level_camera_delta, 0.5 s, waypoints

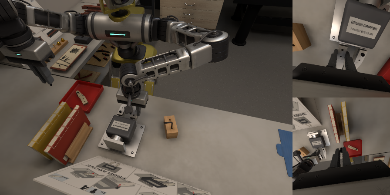R -316 334 358, 0 100 0, -97 0 25, 9. L -72 568 389, 0 100 -1, -96 0 28, 23. Base. Camera 638, -3 77 63, 100 4 0

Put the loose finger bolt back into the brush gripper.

R500500500500500500491 L500495500500500500515 B500500500
